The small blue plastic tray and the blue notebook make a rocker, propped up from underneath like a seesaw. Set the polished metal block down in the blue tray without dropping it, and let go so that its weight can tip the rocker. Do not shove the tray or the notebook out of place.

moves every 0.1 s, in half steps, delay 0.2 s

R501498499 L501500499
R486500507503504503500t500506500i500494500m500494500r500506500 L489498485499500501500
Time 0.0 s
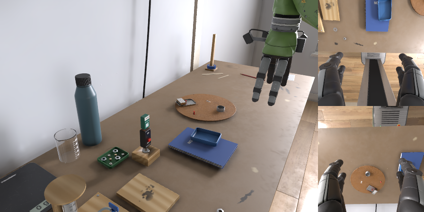C527 R609569473500600500443500418126t518426647i518574647m482574647r482426647e659529419 L577559399500600500557500582126t518574647i518426647m482426647r482574647e606523333

R467502519506508505500t500512500i500489500m500489500r500511500 L471494466495500503500
R445504532509512508500t500511500i500489500m500489500r500511500 L456490450493500505500
R429506541513516509500t500509499i500490499m500490499r500510499 L447490439491500508500
R419506546515518510500t500506500i500489500m500489500r500511500 L442490433488500508500
R415508548515520513500t500505500i500489500m500489500r500511500e473512521 L438488429488500508500e512488495
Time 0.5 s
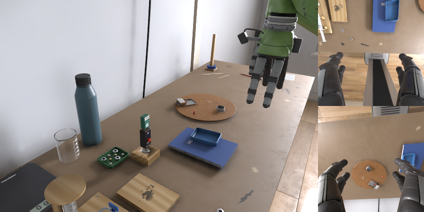C527 R600570479496600505437502422108t518438647i518562647m482562647r482438647e655532423 L569558391498600496557504582126t518574647i518426647m482426647r482574647e607520331

R415510550516520515500t500505500i500488500m500488500r500512500e482502511 L435488426488500508500e510498501
R415510550515520513500t500507500i500489500m500489500r500511500 L434488423486500509500e507498507
R414512549515520513500t500508500i500489500m500489500r500511500 L437486426486500509500
R414516549518520513500t500508500i500488500m500488500r500512500 L441488431488500508500
R417518549518520513500t500509500i500488500m500488500r500512500 L445488438489500509500
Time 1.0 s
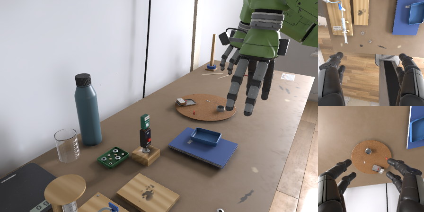C527 R577573493489597520424504435081t518448647i518545647m482545647r482455647e642533432 L552555371491599486556517581126t518574647i518426647m482426647r482574647e610517330

R418522548516520515500t500509500i500488500m500488500r500512500 L453490445491500508500
R418524548516520515500t500509500i500495500m500495500r500505500 L468494461493500505500
R418526548516520515500t500511500i500495500m500495500r500505500
R419526546516518515500i500499500m500499500r500501500 L498498496
R425526543516518515500t500507499i500486497m500486497r500514497
